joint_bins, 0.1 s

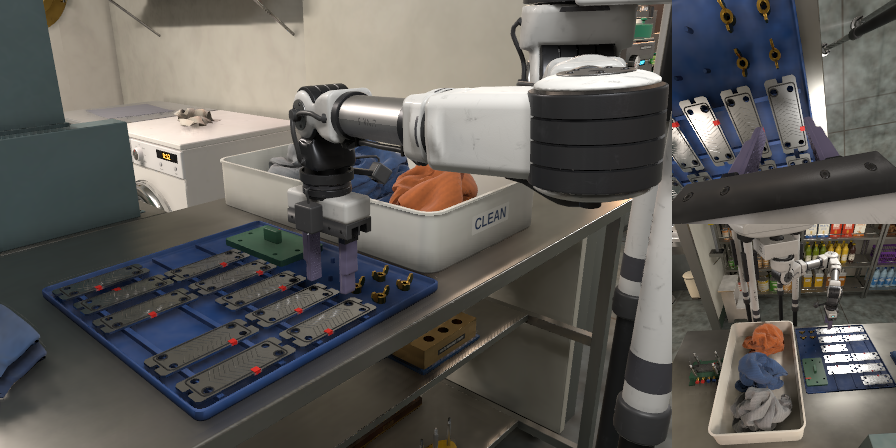R joints -101 91 94 138 92 87 73, 512 170 75, 0 0 -100, -93 35 0, 54. Torso joints 657. Base. Camera 205 821 403, 39 -86 -33, -91 -40 -3

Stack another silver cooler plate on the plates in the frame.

127 128 129 128 129 127 129 125 128 128 128 128
